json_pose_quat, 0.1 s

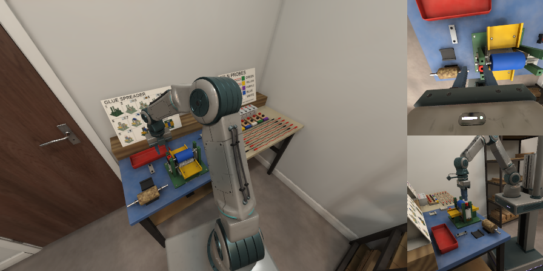R 530 161 1012, 2 0 -100, 20 -98 0, 36. Base. Camera 1 121 1543, 71 -25 -66, -33 -94 0
{"arm": {"position": [0.530, 0.161, 1.012], "rotation": [0.001, -0.995, -0.102, -0.008], "gripper": 0.036}, "base": [0.000, 0.000, 0.000]}

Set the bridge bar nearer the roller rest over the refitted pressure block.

{"arm": {"position": [0.559, 0.208, 0.993], "rotation": [0.000, -0.995, -0.102, -0.006]}}
